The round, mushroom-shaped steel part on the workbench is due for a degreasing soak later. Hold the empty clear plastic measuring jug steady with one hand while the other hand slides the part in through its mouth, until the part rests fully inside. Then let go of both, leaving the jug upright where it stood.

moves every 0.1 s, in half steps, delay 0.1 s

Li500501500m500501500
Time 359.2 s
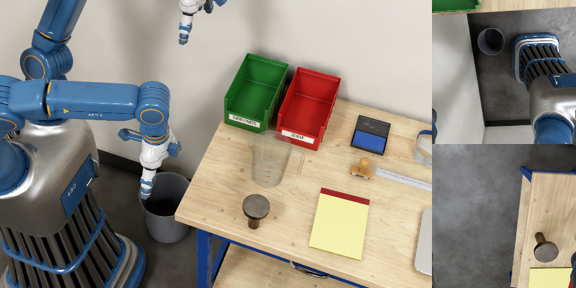C551 R468762444502600498536501593114t500428616i515570617m485570617e392711445 L489734543500600498463498407115t500572616i515429617m485429617e417705563

R507510512506506499500 L503506488t500495500i500505500m500505500
R522530528515518498500 L509518473499502498500
R535548544524528496500 L519532457t500495500i500505500m500505500
R544560554528534495500 L527540449497502495500t500496500i500504500m500504500
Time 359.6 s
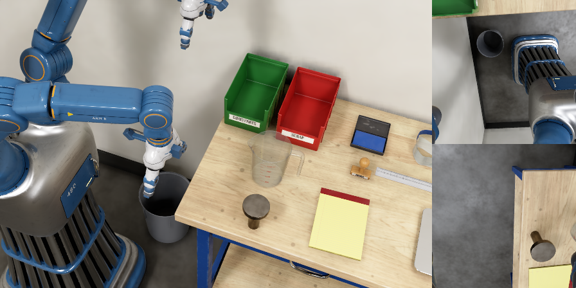C551 R472766448503600506544493589114t500428616i515570617m485570617e394712445 L490737539501600497462498408111t500568616i515434618m485434618e418705562

R547564559532538496500 L530542444497504495500t500498500i500500499m500500499
R546564563534540494500 L527542443497504495500t500494502i500504501m500504501
R542562562535540492500 L525544440498502493500t500498500i500502500m500502500
R539558557535540492500 L526544436498504493500t500495501i500504501m500504501
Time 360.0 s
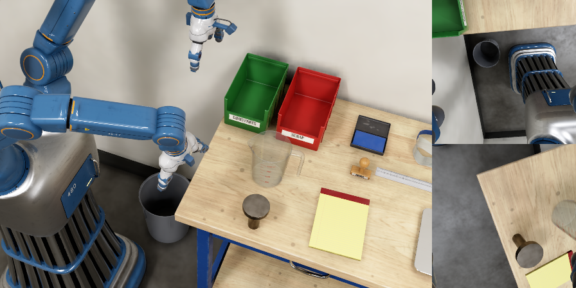C551 R482780461512596527567472569114t500428616i515570617m485570617e400717444 L497746527504600496460497409104t500564617i515437618m485437618e422707557

R538558553534540494500 L528542437496504493500t500489502i500509502m500509502
R539560549534540494500 L530544437495504495500t500500499i500501500m500501500
R537560548535540492500 L529546439495504495500t500495501i500505501m500505501
R536554546535540492500 L529546439496504493500t500506498i500496499m500496499
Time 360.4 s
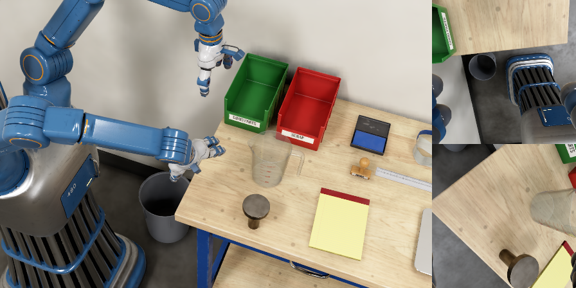C551 R491793473526585545581455537114t500428616i515571617m485570617e403722442 L503756513508599493457497410094t500558618i515442619m485442619e428710551

R534550545534540494500 L529544439498504493500
R535550544532540494500 L531546440498504493500
R537548540533540492500 L531548440496504493500i500498499m500498499
R534546539535542492500 L528548443496504493500
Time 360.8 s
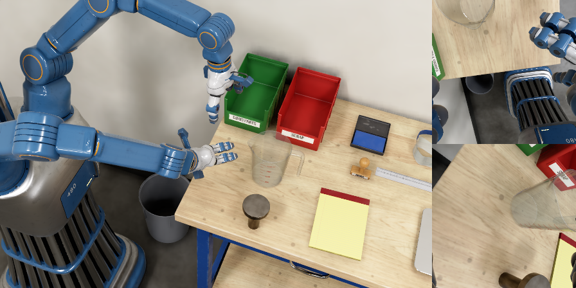C551 R498803481543573554585448504114t500428616i515571617m485571617e408728437 L509765501512599491454497411100t500562616i515439618m485439618e434716543

R530544538534542494500 L527548443496504491500
R528542536532540494500 L524548444496506491500
R527540533532540494500 L526550445494506492500
R528534530535540492500 L530550444494504492500
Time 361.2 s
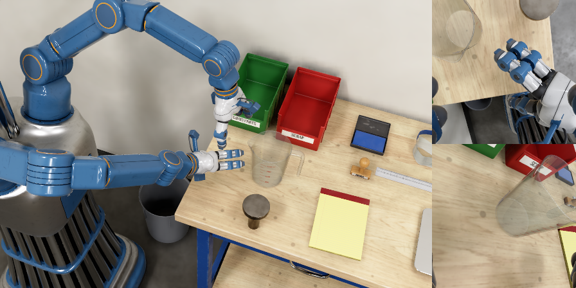C551 R506814490564555553576449460114t500428616i515571617m485571617e413745427 L516777487517598487450497413102t500563616i515439618m485439618e440722536

R529530526535540492500 L528552445494504490500
R530528522535542492500 L526554445494506490500
R527528523533542492500 L524554446495508488500
R526528521533542492500 L526556447495508488500
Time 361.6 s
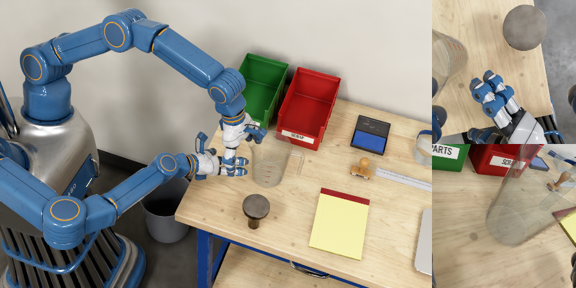C551 R512821496581540543557461428114t500428616i515571617m485571617e415781417 L522789475523596482447497415102t500563616i515439618m485439618e445730528

R522524518535542492500 L525556450495508488500
R521520515535542492500e493620562 L521556456493508488500
R521518514533542492500e500584566 L519554464493506488500
R519518513533540492500e508552566 L517550473493506488500
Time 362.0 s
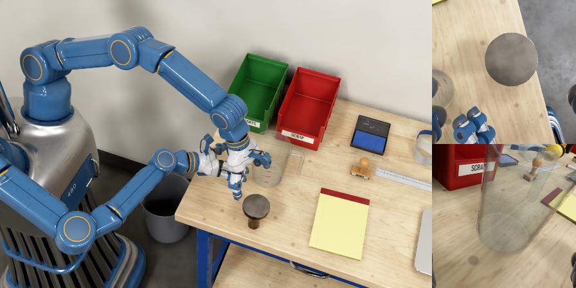C551 R517827499593527524530481407114t500428616i515571617m485571617e414811427 L527802464530593477442498419102t500563616i515439618m485439618e448739522

R522518512531536493500e514528561 L513544481494506490500
R524518510522528495500e518512554 L509540488
R517514508514516495500e516504537 L504528493
R507504504505508497500e506502516
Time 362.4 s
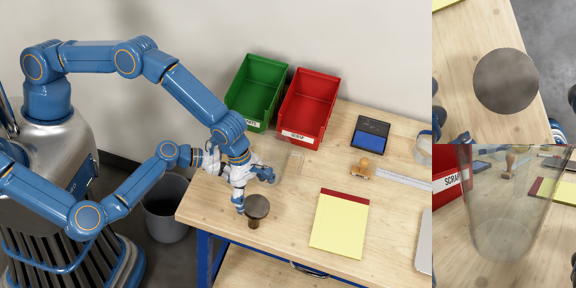C551 R522831501598520507507499400114t500428616i515571617m485571617e417818440 L530812460533590473439499421102t500563616i515439618m485439618e450745520

R500500500e501500504 L498500500
hold
hold
hold
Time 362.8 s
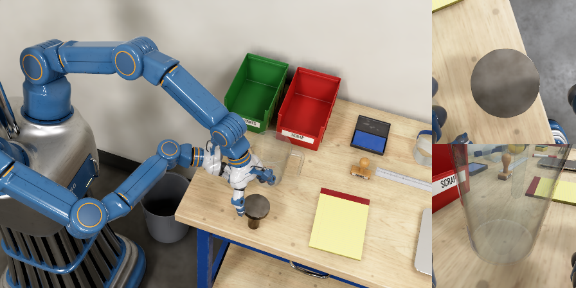C551 R523831502598520505505500400114t500428616i515571617m485571617e418819442 L530812460534590473439499421102t500563616i515439618m485439618e451746519

R528504503e519476515 L502518499
R558510506e535452533 L505536497
R569510505e538446545 L507546496
R565506504t500502500i500497500m500497500e533450549 L507542496t500498500i500502500m500502500
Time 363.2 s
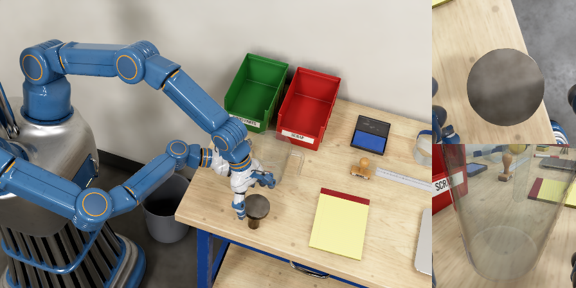C551 R529833502598519505505500400114t500428616i515571617m485571617e422814446 L531816459534590473439499421102t500563616i515439618m485439618e451749518

R551500500t500508500i500492500m500492500e526458546 L503532497t500492500i500508500m500508500
R537498501t500508502i500496501m500496501e516466537 L500522498t500488500i500511500m500511500
R520498501t500508503i500494502m500494502 L500512500t500489500i500511500m500511500
Rt500513504i500490503m500490503 Lt500489500i500511500m500511500
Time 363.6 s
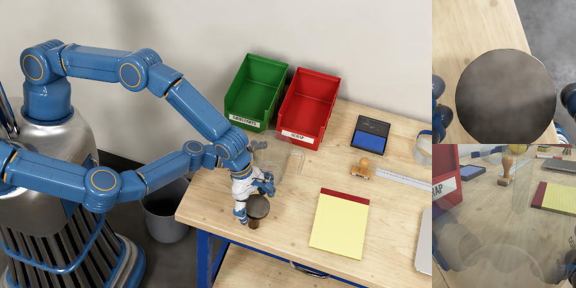C551 R541834503598519505505500400108t500435617i515565618m485565618e427805456 L532824459533590473439499421087t500555616i515446618m485446618e453754517

Rt500521503i500482503m500482503 Lt500489500i500511500m500511500
Lt500499500i500512500m500512500
Ri500483502 Lt500503500i500512500m500512500
Lt500496500i500502500m500501500
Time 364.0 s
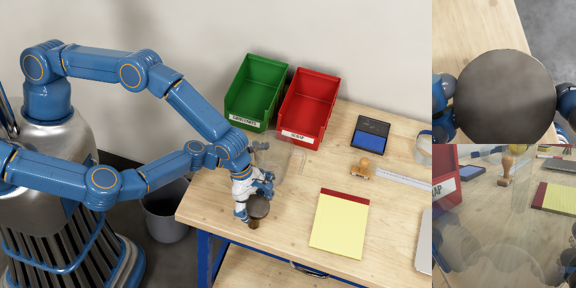C551 R542834503598520505505500400101t500438618i515563619m485561619e428804457 L532825459534590473439499421071t500550616i515456618m485456618e453754517

Lt500485498i500505499m500504499
Lt500477496i500509498m500508498
Lt500477495i500513497m500513497
Lt500478496i500516497m500516497
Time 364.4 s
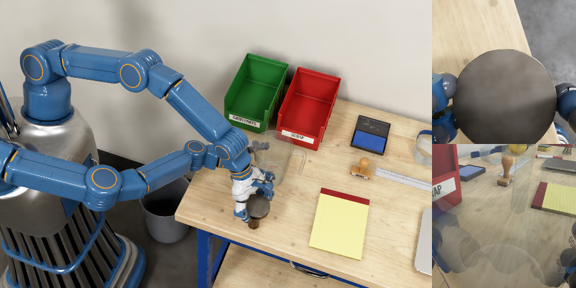C551 R542834503598520505505500400101t500438618i515563618m485561619e428804457 L532825458534590473439499421069t500547616i515456618m485456618e453754517

Lt500479496i500517497
R498498501 L499494504
Lm501516497
hold
hold
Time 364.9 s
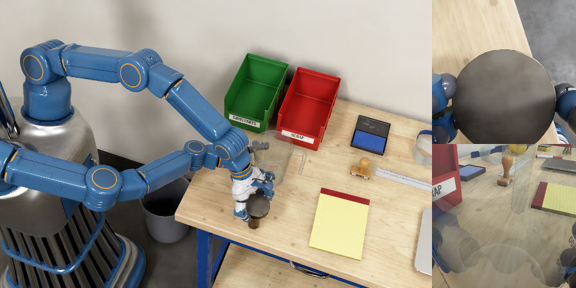C551 R542834503598520505505500400101t500438618i515563618m485561619e428804457 L532825459533590473439499421068t500547616i515456618m484456618e453754517

L499464504
L498430508
L501396513
L500380525500502500500
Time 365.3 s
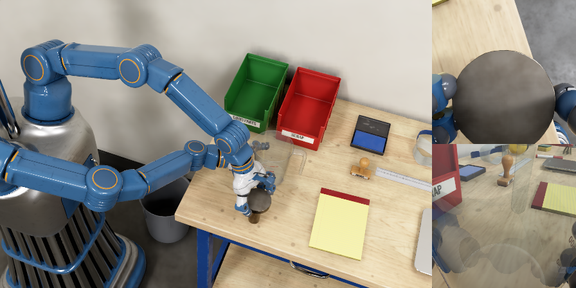C551 R542834503598520505505500400101t500438618i516563618m485561619e428804457 L533816460533590473439499421068t500546616i515455618m483456618e452751518

L505382538500504500500
L512392552500506500500
L517404566i499518497m503516497
L521410575499504498500
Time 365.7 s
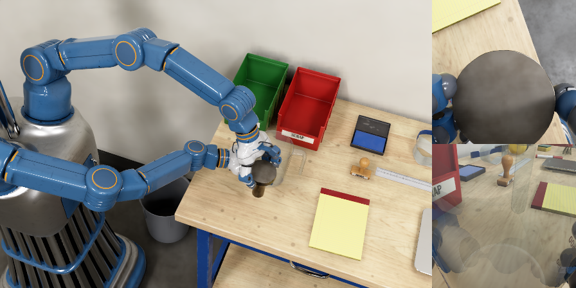C551 R542834503598520505505500400101t500438618i515563618m485561619e428804457 L534797467532591473437499422068t500546616i515455618m483456618e450742524

L521422583499506498500
L521436592500506500500
L522456596500506500500
L526476597500506500500
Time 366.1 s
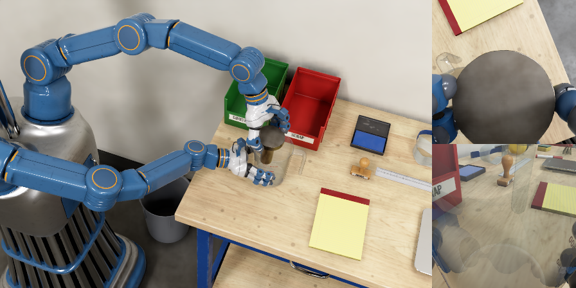C551 R542834503598520505505500400101t500438618i515563618m485561619e428804457 L540780488531590471434499425068t500546616i515455618m483456618e451737534

L522518586500506500500m504516496
L513560565e512508552
L504582536500502500500
L499582514
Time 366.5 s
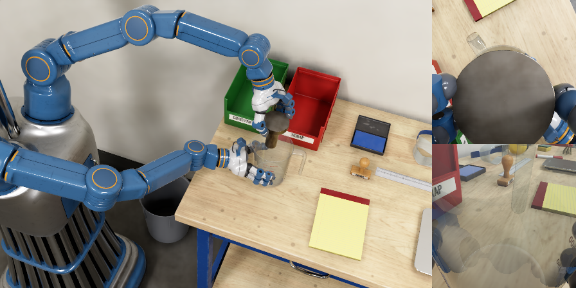C551 R542834503598520505505500400101t500438618i515563618m485561619e428804457 L545789504530590470431499427068t500546616i515455618m483456617e454739544

L493572502
L493560502
L495542503
L495530503i499518496m505516497
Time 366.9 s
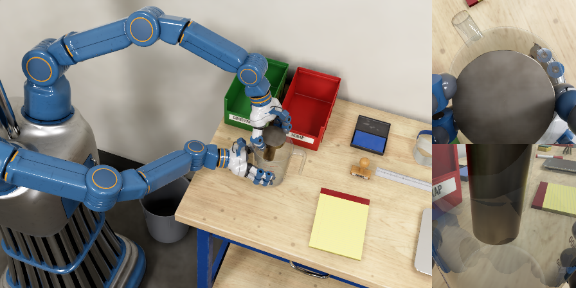C551 R542834503598520505505500400101t500438618i516563618m485561619e428804457 L545806505530590470431499428068t500546616i515455618m483456617e455743548

L496510501
Rt500518502i498483503
R498498500 L497498505
hold
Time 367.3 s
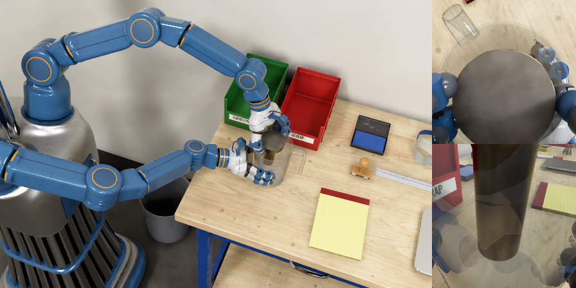C551 R542834503598520505505500400101t500438618i516563618m485561619e428804457 L545809505531590470431499428068t500547616i516456618m485457617e456744548

L498490501500500500500
hold
hold
L495492503
L496490501
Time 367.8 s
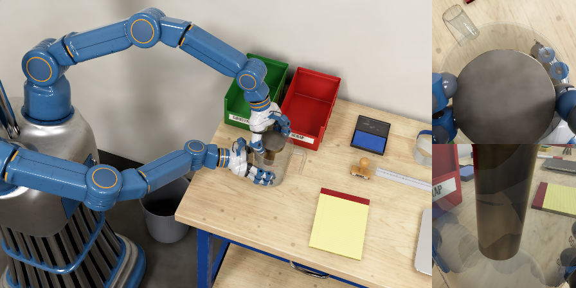C551 R542834503598520505505500400101t500438618i516563619m485561619e428804457 L545809504530590470431499428068t500547616i516456618m485456617e456744547

Li497517497
hold
hold
Lt500480496i498516497m502516497
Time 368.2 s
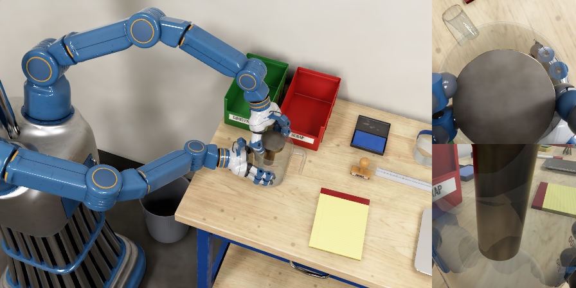C551 R542834503598520505505500400101t500438618i515563619m485561619e428804457 L545809504530590470431499428068t500547616i516456618m485456617e456744547

L498498501t500490499i499508499m502508499
Lt500501500i500501500m501500500
Li500499500m500499500
Lt500502500i500498500m500498500
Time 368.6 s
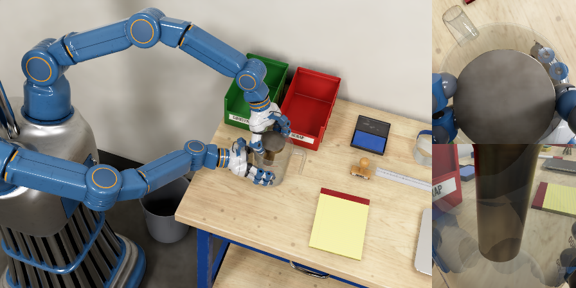C551 R542834503598520505505500400101t500438618i515563619m485561619e428804457 L545809504531590470431500428070t500548616i516455618m485456618e456744547

Lt500502500i500497500m500497500
Lt500503500i500496500m500495500
Lm500495500
Lm500495500
